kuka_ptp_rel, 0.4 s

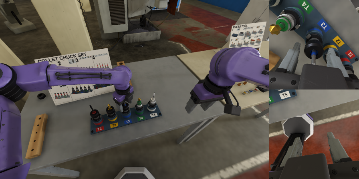R joints 154 68 50 131 -24 -113 82, 356 -248 1104, 1 0 -100, 19 -98 0, 59. L joints 114 27 68 106 -46 -88 -32, 448 52 982, 0 -1 -100, -77 64 -1, 61. Torso joints 759. Base. Head 0 49. Camera 128 0 1472, 66 0 -75, 0 -100 0

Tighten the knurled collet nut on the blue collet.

R: PTP_REL {A1 -0.01, A2 -0.06, A3 0.02, A4 -0.01, A5 0.01, A6 0.03, A7 0.01}
L: PTP_REL {A1 2.11, A2 -0.66, A3 -2.23, A4 0.20, A5 0.85, A6 2.18, A7 7.19}
